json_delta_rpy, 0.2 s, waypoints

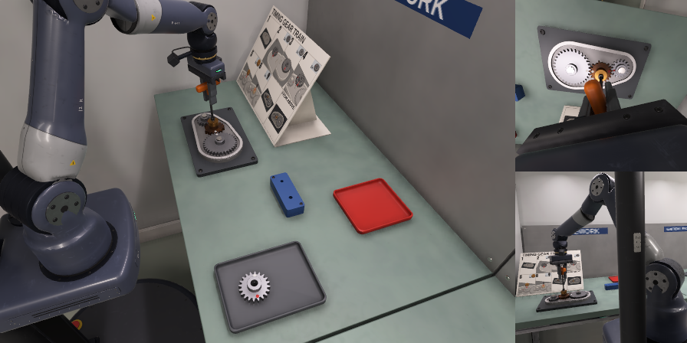R 447 323 138, 0 0 -100, -41 91 0, 17. Base. Camera 309 -532 664, 22 68 -69, 95 -33 -2

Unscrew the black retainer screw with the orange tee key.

{"arm": {"position": {"x": 0.2, "y": -0.2, "z": 0.1}, "rotation": {"roll": -0.1, "pitch": 0.1, "yaw": 2.3}, "grip": 0.00}, "base": {"forward": 0.1, "left": 0.2, "turn_left": 0.0}}
